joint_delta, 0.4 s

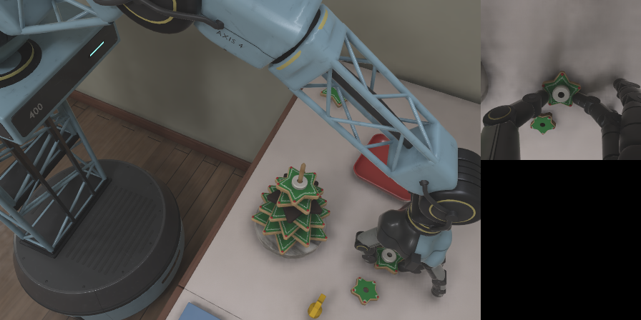R joints 5 61 8 67 -9 53 -1, 905 -8 25, 0 0 -100, 100 9 0, 38, tips 0 -32 176, 30 94 177, 0 29 178, -30 95 176. Torso joints 505. Camera 746 -380 759, -23 54 -81, 92 39 0

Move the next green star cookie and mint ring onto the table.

R500502500499500498500485t500502499i500500500m500495499
